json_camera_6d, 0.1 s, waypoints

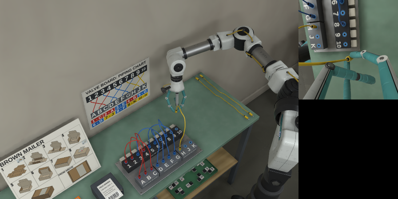R 145 59 1831, 4 80 60, -5 -60 80, 38, tips 0 54 154, 11 4 200, -10 2 200. Base. Camera 1565, -2 -67 -74
{"arm": {"position": [0.145, 0.059, 1.831], "rotation": [-0.998, 0.065, -0.013, -0.050, -0.600, 0.799], "gripper": 0.038, "thumb": [0.000, 0.054, 0.154], "index": [0.011, 0.004, 0.200], "middle": [-0.010, 0.002, 0.200]}, "base": [0.000, 0.000, 0.000]}

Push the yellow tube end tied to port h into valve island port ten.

{"arm": {"position": [0.145, 0.084, 1.853], "rotation": [-0.996, 0.086, 0.023, -0.014, -0.407, 0.913], "gripper": 0.023, "thumb": [0.000, 0.054, 0.154], "index": [0.002, 0.003, 0.198], "middle": [-0.002, 0.001, 0.197]}, "base": [0.000, 0.000, 0.000]}
